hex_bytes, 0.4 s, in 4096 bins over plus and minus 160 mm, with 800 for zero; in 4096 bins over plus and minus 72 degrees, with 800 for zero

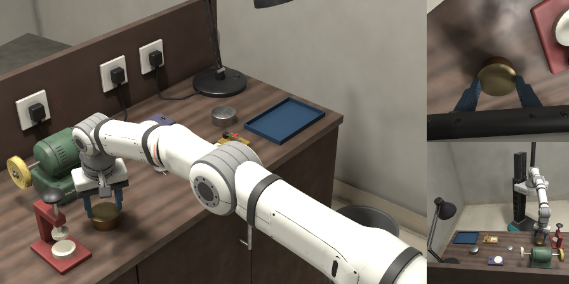R -270 917 1114, -6 98 17, -93 0 -37, 56. Camera 1763, -2 56 83, 100 3 0

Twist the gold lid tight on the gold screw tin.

84D7994D17FE801803162
